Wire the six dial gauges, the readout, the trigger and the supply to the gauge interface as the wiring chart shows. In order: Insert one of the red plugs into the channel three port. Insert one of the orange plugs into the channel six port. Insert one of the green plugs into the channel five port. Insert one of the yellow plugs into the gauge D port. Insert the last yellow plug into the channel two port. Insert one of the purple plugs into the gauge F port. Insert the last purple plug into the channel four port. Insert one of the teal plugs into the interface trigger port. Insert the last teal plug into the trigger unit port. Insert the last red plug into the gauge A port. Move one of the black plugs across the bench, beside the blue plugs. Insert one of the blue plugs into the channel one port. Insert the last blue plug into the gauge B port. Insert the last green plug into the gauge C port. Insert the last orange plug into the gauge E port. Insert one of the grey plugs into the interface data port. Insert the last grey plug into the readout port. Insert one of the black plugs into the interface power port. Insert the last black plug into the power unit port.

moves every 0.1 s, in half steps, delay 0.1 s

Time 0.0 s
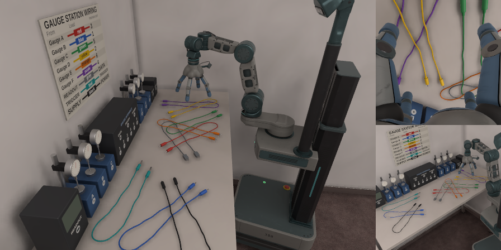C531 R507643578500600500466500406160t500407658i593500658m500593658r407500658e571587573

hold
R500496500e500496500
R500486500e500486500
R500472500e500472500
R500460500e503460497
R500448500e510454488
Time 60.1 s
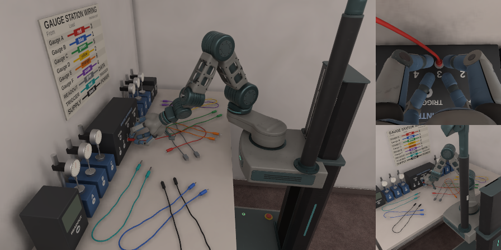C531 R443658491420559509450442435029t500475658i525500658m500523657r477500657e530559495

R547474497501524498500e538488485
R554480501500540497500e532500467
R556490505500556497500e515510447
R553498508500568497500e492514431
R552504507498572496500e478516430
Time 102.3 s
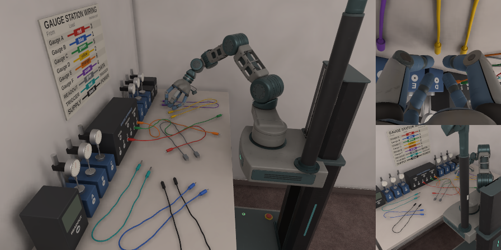C531 R475663575444574463495452412028t500477658i524500657m500524657r477500657e556577566

R502502501501500498500
R500500500
hold
R500502500
R500510500500502500500
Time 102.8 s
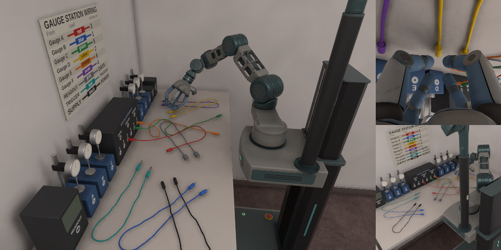C531 R475663575444574463495453412028t500477658i524500657m500524657r477500657e556577565

R498520499500504500500
R498530499500504500500
R500532497500504500500
R500524500500504500500
R500514500
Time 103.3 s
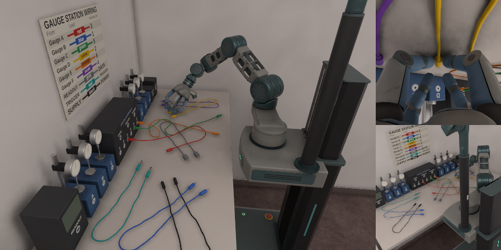C531 R475669575443574465492453412027t500478657i522500657m500524657r477500657e555579566

R501512498t500498501i502500501
Rt500496501
Ri504500502
Rt500495502i505500502
Rt500494502
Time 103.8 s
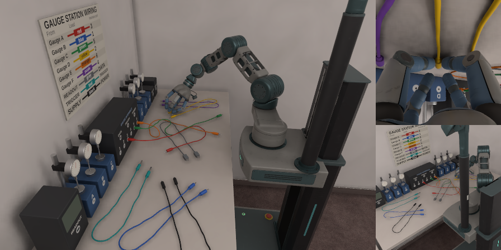C531 R475669575442574466492453412025t500479656i520500656m500524657r477500657e555579566

Rm500497500r503500500
Rt500497502i503500502m500493500r507500500
Rt500500501i498500499m500495498r505500498
Rt500502500i495500499m500495497r506500497
Ri496500498r503500497
Rt500502499i495500498m500496498r504500498
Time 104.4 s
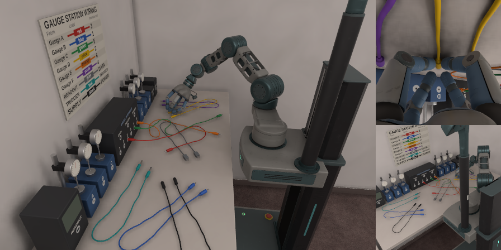C531 R475669575442574466492453412018t500481656i519500655m500518656r483500656e555579566

Ri496500499
hold
hold
Rt500503499i493500497m500497499r503500499
Rt500511495i482500490m500486492r514500492
Rt500519489i470500481m500475483r525500483
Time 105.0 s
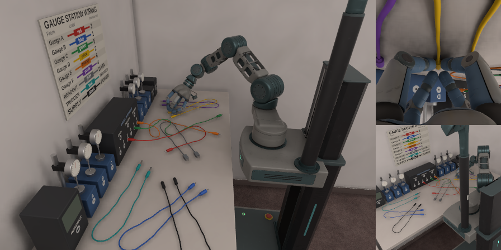C531 R475670575443574466492453412012t500482655i518500655m500513653r488500653e555579566

R500502497t500520488i469500479m500476482r524500482
R500494497m500478484r522500484
R498484496
R494464492500504500500t500514493i476500486m500484490r515500490
R489446485501510498500t500509496i484500492m500492496r508500496
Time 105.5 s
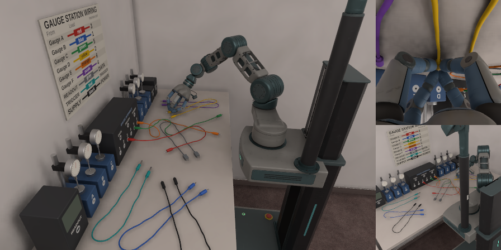C531 R475668575443574466491453412006t500484654i516500655m500509651r492500651e555578566

R476430470501522498500t500506498i488500494m500496498r504500498
R460426454500534497500t500508496i485500492m500493496r507500496
R444444436501544496500t500512494i481500489m500489493r511500493
R436472424501552496500t500514493i478500487m500485491r514500491e487452406
R432506423501552496500t500516491i475500484m500482488r517500488e469472415
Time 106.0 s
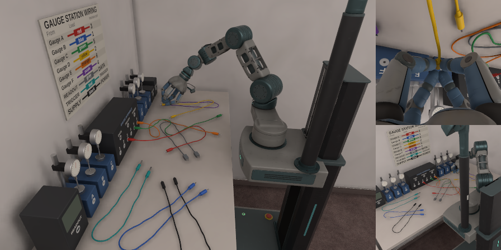C531 R465652564437576483465454418008t500483655i516500655m500510652r491500652e556561545

R434530432501548496500t500519490i472500482m500479486r520500486
R439538455503536497500t500521488i469500478m500477483r523500483
R449534474501522498500t500520488m500477483
R466522490
R479512501t500516490i474500482m500480486r520500486
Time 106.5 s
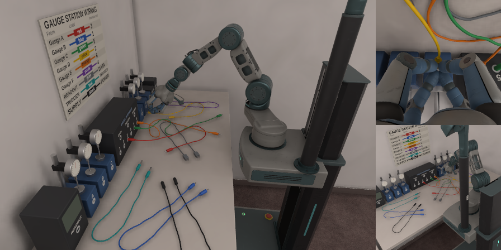C531 R450659551437578504440455434005t500485654i513500654m500509652r492500652e543562534

R490504502t500514492i478500486m500483489r517500489
Rt500509496i485500492m500490495r509500495
R500500500t500506497i490500494m500495497r505500497
Rm500494497
hold
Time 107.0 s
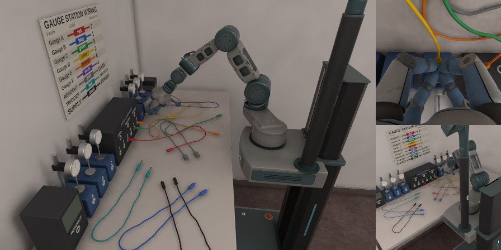C531 R448660551437578504440455434006t500485655i513500655m500510653r491500652e542562534

R497498500500498497500
R494498501499496494500
R493498499
R494498501501498496500
R492500501
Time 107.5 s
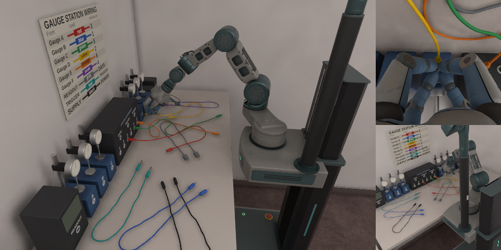C531 R447659552439579503440456433007t500484655i514500654m500510653r490500652e541562535

R489500501
R489500501
R489498501
Rt500509495i486500492m500490494r510500494
Rt500512494i482500490m500486492r513500492
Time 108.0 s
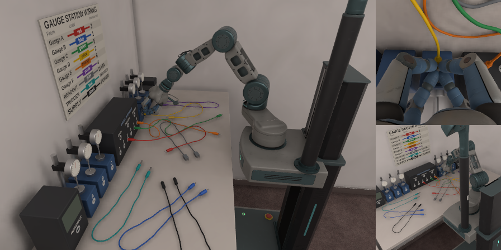C531 R445659552441580503439458432007t500484655i514500654m500510653r490500652e538563535

Rt500514492i479500487m500483489r517500489
Rt500516491i476500484m500480487r519500487
Rt500519489i473500481m500478484r522500484
R497500500500500503500t500520488i472500480m500476483r523500483
R496500502501500506500
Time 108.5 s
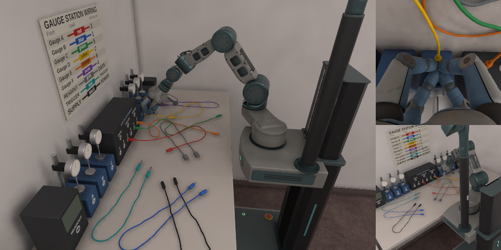C531 R444659552440580503440458432006t500484655i513500654m500509652r492500652e538563535

R496498502501500506500
R493498502501500508500
R493498502501500508500
hold
hold
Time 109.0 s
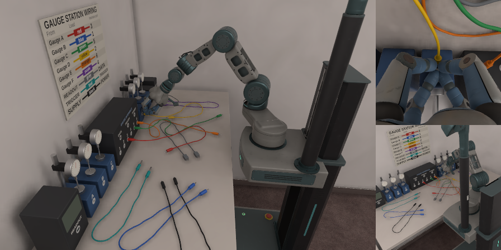C531 R445659552437578503442455432006t500484655i512500654m500509652r492500652e539563535

R492498501500502503500
hold
hold
R494500501501500508500
R494500501502500517500
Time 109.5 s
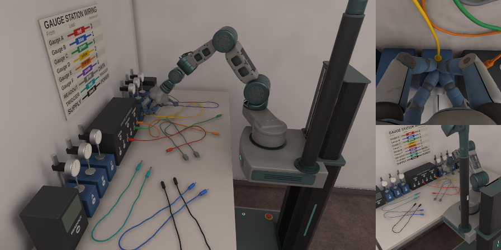C531 R444659552435576504442454433002t500488653i509500652m500509652r492500652e540563535

R498502499502500520500
R504502498502500520500i475500482m500475482r524500483
R503502500500498518500t500495505i505500505m500505505r494500506
R500504500500498516500t500496505
R496502499500500510500i503500505m500503504r496500505
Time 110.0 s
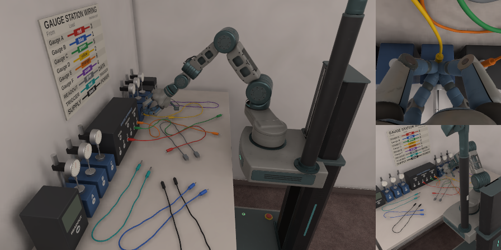C531 R444659552423564504451445432009t500485657i511500655m500513656r488500656e541565537

R492502501t500501500i501500501m500498500r501500500
R486502501t500511493i486500491m500484490r516500490
R483504502t500519488i474500481m500473481r526500481
R483504502t500519488i473500481r525500482
R482502500t500521487i472500479m500473480r527500480
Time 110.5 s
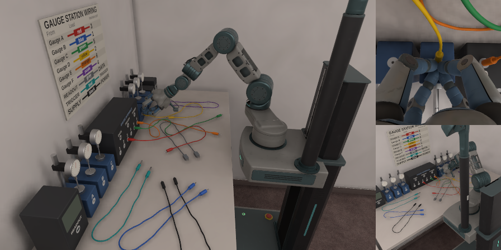C531 R443659552422563504452445432002t500488655i509500654m500509654r492500654e540565537

Rt500519488i472500479m500472479r528500479
Rm500471479r528500478
Rt500498503i504500503m500503503r496500503
Rt500502499i494500497m500494497r506500497
Rt500512493i480500488m500481488r520500488
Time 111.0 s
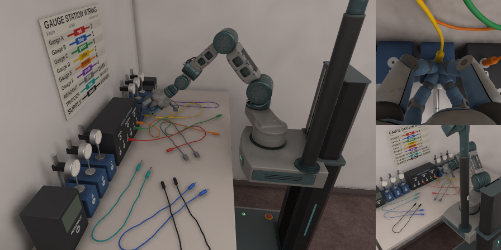C531 R443659552423563504452445432003t500487656i510500655m500510654r491500655e540565537

Rt500500501i503500503m500503503r496500503
R486502499t500497502i506500503m500505503r493500503
R490502500t500492502i511500503m500510503r489500503
R493502499t500490500i513500502m500513502r486500502
R499500502t500492500i514500503m500514503r485500503
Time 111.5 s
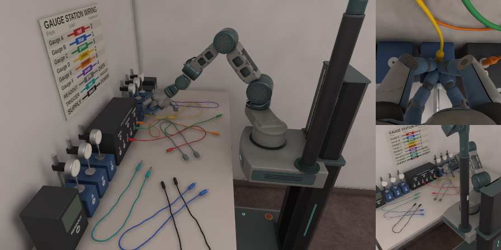C531 R443659552422563504452445432012t500481657i516500656m500513654r488500654e540565537

R503496503t500495500i511500501m500515503r484500503
R508488499i504500500m500514504r484500504
R517478498m500512504r486500504
R527470499i499500500m500509503r489500504
R537470497m500501500r494500502
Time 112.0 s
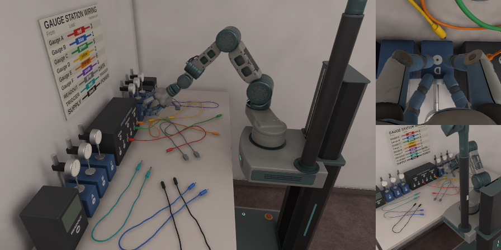C531 R447655552422563504452445432034t500476657i525500657m500529659r471500658e546562536

R539474496m500496499r503500500
R529484496m500494499r507500499
R517494498500500500500
R507500498r504500499
hold
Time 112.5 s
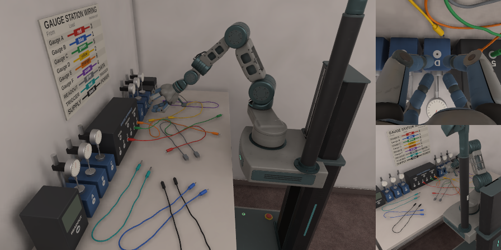C531 R454652551422563504452445432029t500476657i524500657m500524658r475500658e552559535

hold
hold
R496504502500492500500
R493512502501480498500
R489526504500464497500
R483534504500450497500
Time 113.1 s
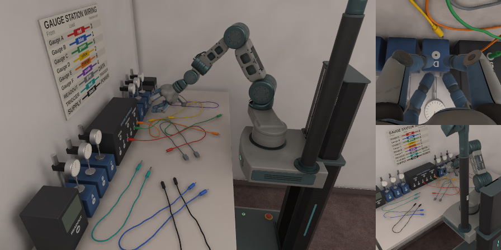C531 R453653551423563497458445427029t500476657i524500657m500524658r476500658e550562540

R481538505500442497500
R482536503500444497500
R489526501501456498500
R493516502501472498500
R497508500500486500500
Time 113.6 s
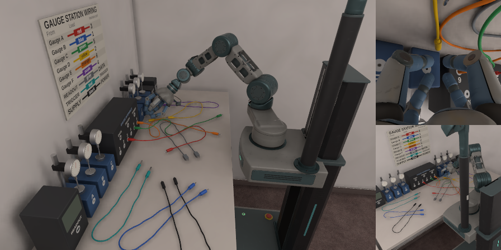C531 R449662551433566465492447416029t500476657i524500657m500524658r476500658e541576554

hold
hold
hold
R500510500
R500520500
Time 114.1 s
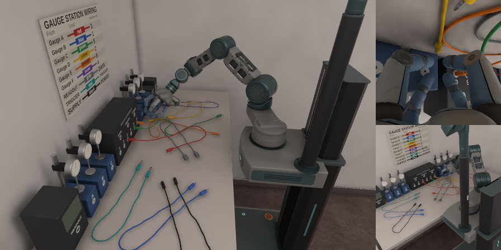C531 R449663551435565462496447415029t500476657i524500657m500524658r476500658e540577555

R500530500e494522508
R500532500e495520506
R500524500e496518505
R499514502e497512503
R499512502500500497500e496506502
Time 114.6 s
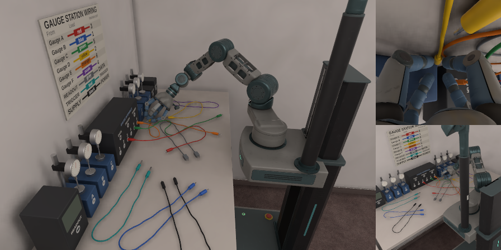C531 R449668550434565462496446416028t500477657i521500656m500524658r476500658e539581557

Ri504500502
Ri505500503
Ri506500503
Rt500498501i507500503
hold
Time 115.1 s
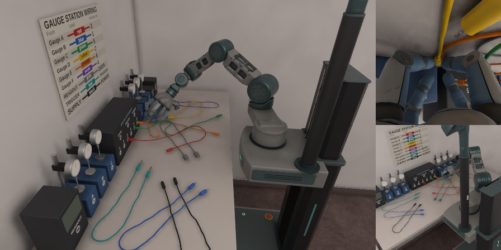C531 R449669550435566461496446416027t500478657i520500656m500524658r476500658e539581557

Rt500503501i500500503m500493500r506500500
Rt500505499i498500499m500493497r507500497
R499510502t500512494i483500491m500479489r521500489
Rt500521488i470500481m500468479r532500480
Rt500523486i468500478m500469478r531500479
Ri470500480m500476483r524500484
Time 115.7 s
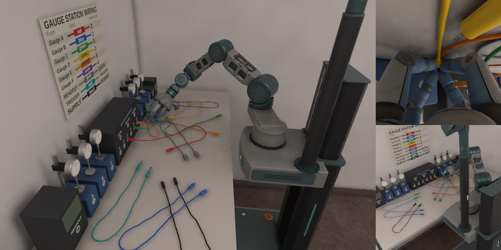C531 R449669550435566461495446416008t500482655i515500654m500509652r491500651e539582557

Rt500521488
hold
Rr523500483
hold
R499498502
R499492502
R500486497t500519490i474500483m500479486r520500486
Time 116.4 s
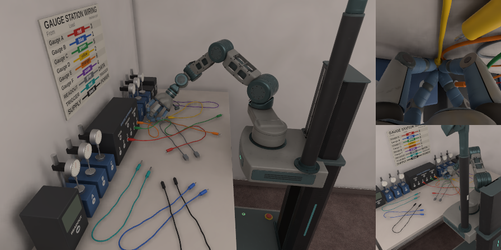C531 R449669551435566462495446416007t500483655i513500654m500509652r491500652e539581557

R501482493t500513493i481500489m500486492r513500492
R503488484t500508496i489500494m500494497r505500497
R504494477t500508496
R502500478i488500494
R503506484i488500494r507500496
